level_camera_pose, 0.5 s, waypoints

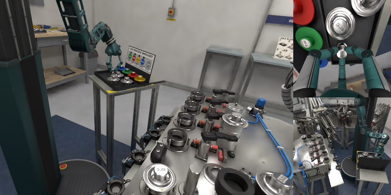R -185 334 1076, 0 100 0, -100 0 -8, 23, tips 0 -20 151, 17 10 152, -17 10 152. Base. Camera 338, 4 43 90, 100 -10 0
R454584519500600500400500492023t500500500i500500500m500500500 B500500500

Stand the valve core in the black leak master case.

R454582519500600500400500492029t500496500i503502500m497502501
